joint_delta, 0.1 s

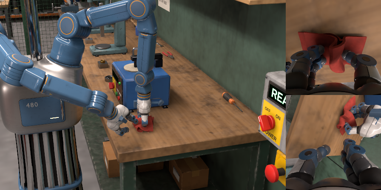R joints -8 104 46 68 -44 35 -69, 332 332 937, -35 61 -71, -36 61 70, 26, tips 0 -18 116, 15 32 126, -15 30 125. L joints 43 50 -20 121 -10 -5 125, 199 441 880, -5 1 -100, 98 -20 -5, 35, tips 0 30 115, 15 -28 117, -15 -28 117. Torso joints 363. Camera 1710 8 1682, -88 25 -40, 27 96 0

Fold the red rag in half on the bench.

R500500500500500500500501t500499501i500505500m500505500 L497508494497502500500478t500487495i500511496m500511496
